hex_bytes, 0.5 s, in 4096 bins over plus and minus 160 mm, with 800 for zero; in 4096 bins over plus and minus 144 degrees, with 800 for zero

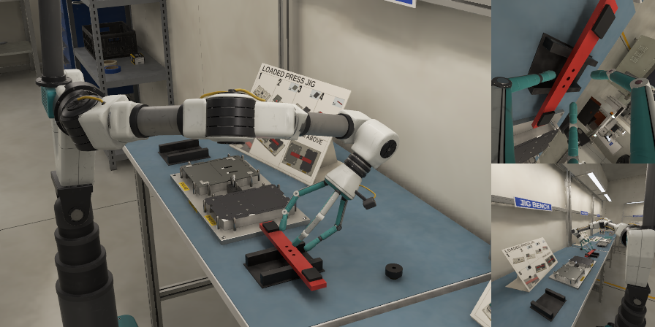R 92 770 1316, -66 71 -24, -67 -70 -25, 70, tips 0 -42 199, 36 21 200, -35 21 199. Base. Camera 1693, -1 40 92, 100 3 0

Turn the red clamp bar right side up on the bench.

7FE7CB88A8008008009AE800800800800800800800800800800800800
